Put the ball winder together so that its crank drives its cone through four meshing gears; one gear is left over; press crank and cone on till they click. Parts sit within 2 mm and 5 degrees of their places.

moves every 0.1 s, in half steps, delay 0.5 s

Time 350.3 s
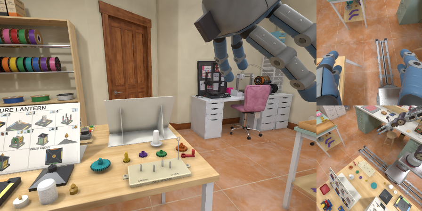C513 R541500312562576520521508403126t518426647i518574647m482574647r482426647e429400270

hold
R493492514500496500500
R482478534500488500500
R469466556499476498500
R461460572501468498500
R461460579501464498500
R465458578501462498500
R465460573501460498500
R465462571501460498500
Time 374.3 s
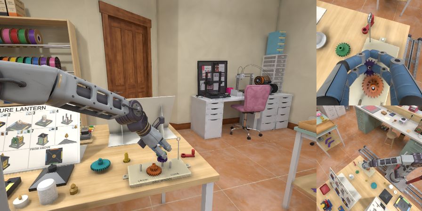C513 R503584401549580535558501418000t518497646i518508646m482513646r482487646e421500307

R500514500
R500512500
R500512500
R500512500
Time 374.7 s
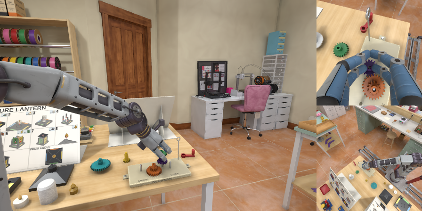C513 R503586401550580534555501417000t518497646i518508646m482513646r482487646e421500308

R498512501
R498508501
R500504500
hold
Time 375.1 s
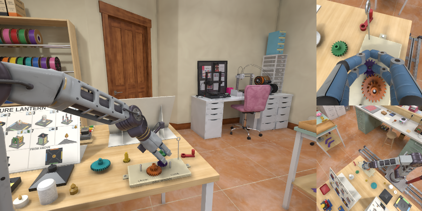C513 R503589401550580534555501417000t518497646i518508646m482513646r482487646e422500309

hold
R501500502t500510495i500484493m500485494r500514494
R501498502t500502497i500492495m500491496r500508496
Rt500490499i500505499m500501499r500498499
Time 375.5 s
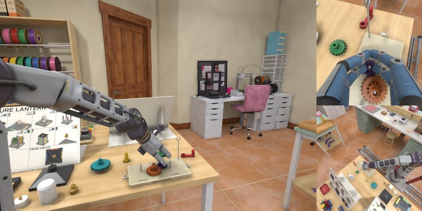C513 R503591401550580534555500417000t518497646i518508646m482513646r482487646e423500310

R500496500t500484500i500512500m500506500r500493500
R500478500m500506500r500493501
R498458501i500509501m500505501
R487448505500494500500m500502501
R472448512498488501500
R445456521498482501500
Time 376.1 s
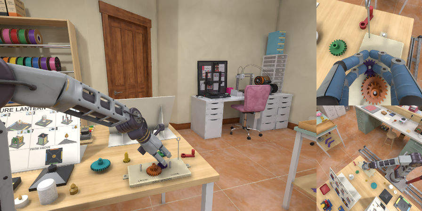C513 R503591401550580534555500417002t518491645i518509645m482515646r482486645e423500310

R423466529498478501500
R410476536500474500500
R407484539501472502500
R407496541499470502500
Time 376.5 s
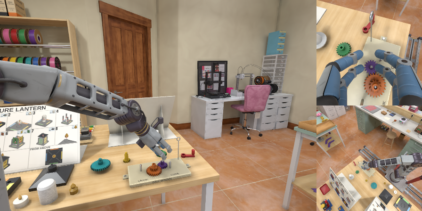C513 R501582402549580535558500418023t518480646i518520646m482520647r482480646e421500307

R407506541499470502500
R415520537499472502500
R425528530501476502500
R449538520501482502500
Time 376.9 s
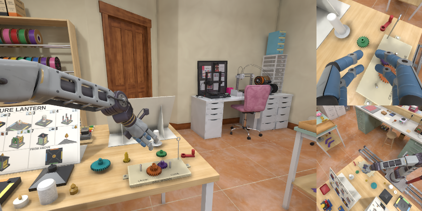C513 R484576408543580542570499429024t518480646i518520646m482520647r482480646e417500301

R471540510501488502500
R489526505
R496510501500498500500
hold
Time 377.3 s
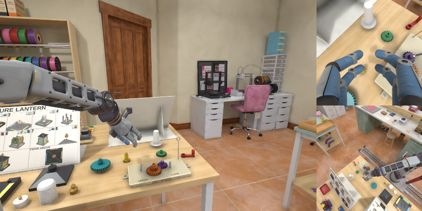C513 R465578416533581549583499445024t518480646i518520646m482520647r482480646e417500299

hold
R502510499
R502520499
R502528499
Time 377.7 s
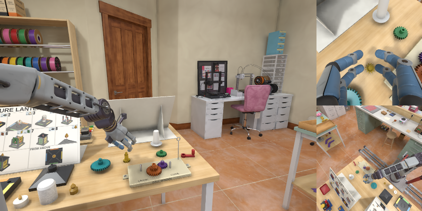C513 R460584419529581551587500451024t518480646i518520646m482520647r482480646e418500301

R499528498
R500526500
R500520500
R502514499
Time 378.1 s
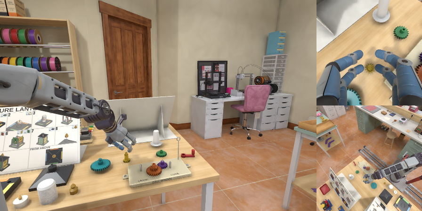C513 R460585418529581551587500451024t518480646i518520646m482520647r482480646e418500301

R502508499t500501500i500499500m500497499r500501500
R500506500t500504500i500496500m500494499r500505500
Rm500495500
Rt500504500i500496500m500496500r500505500
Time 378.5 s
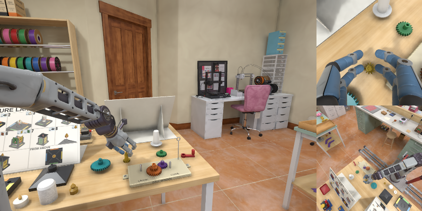C513 R460591418529581551587500451024t518480646i518520646m482520647r482480646e419500303

Rt500504500i500496500m500496500r500505500
Rt500504500i500496500m500499500r500501500
Rt500504501i500496501r500500499
Rt500504500i500496500r500500499
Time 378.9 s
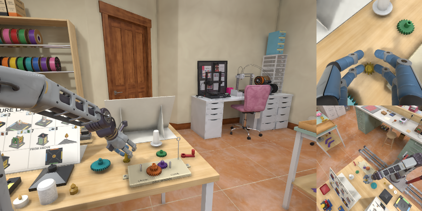C513 R460593418529581551587500451019t518483646i518518646m482517646r482482647e419500304

Rt500505500i500495500
Rt500505500i500494500
Rt500505500i500495500
Rt500500499i500498499m500497499
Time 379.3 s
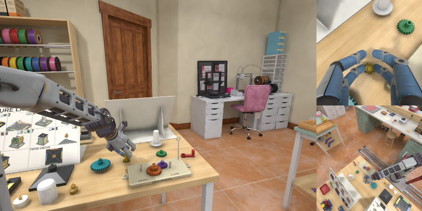C513 R460593418529581551587500451010t518488646i518514646m482515647r482484647e419500304

Rt500503498i500494497m500492498r500507498
R500496500t500507496i500489494m500487495r500513495
R504478499500504500500t500510495i500485492m500483493r500517493
R510458497500508500500
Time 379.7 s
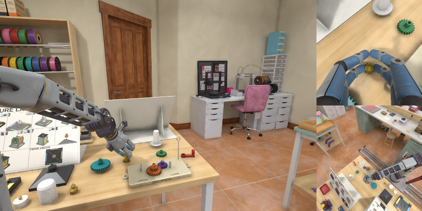C513 R460593418529581551587500451000t518493647i518508647m482515647r482484647e419500304

R530446490500514500500
R554446477500522500500
R576450468500532500500
R589458462500538500500
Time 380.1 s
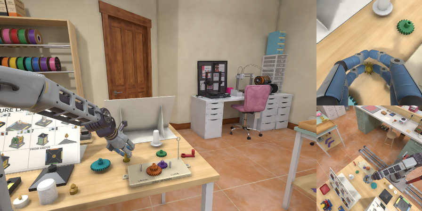C513 R460592418529581551587500451000t518494646i518506646m482513646r482485646e419500304

R596468462500538500500
R596476464499538498500
R598484464498540499500
R600490465498540499500
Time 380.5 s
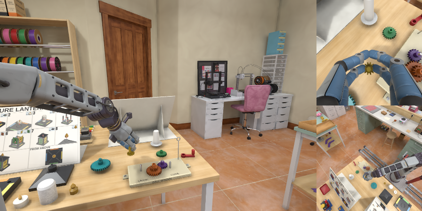C513 R469581415535581547580500440000t518495645i518506645m482513646r482485646e418500301

R599502466499536498500
R591514468499530498500
R566528476499524498500
R538536486500516500500
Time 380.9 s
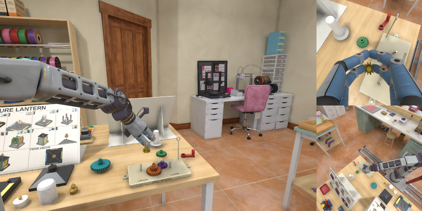C513 R489575407546581536561500420000t518495645i518506645m482513646r482485646e418500302

R515526494500508500500
hold
hold
hold
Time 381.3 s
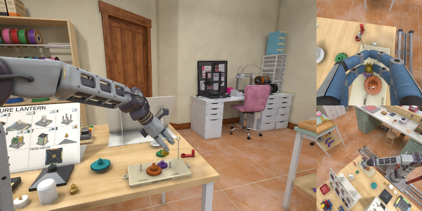C513 R509576399553581523540500408000t518495645i518506645m482513646r482485646e422500309

R499502498
R500506494500498500500
R502508493
R501510496500498500500
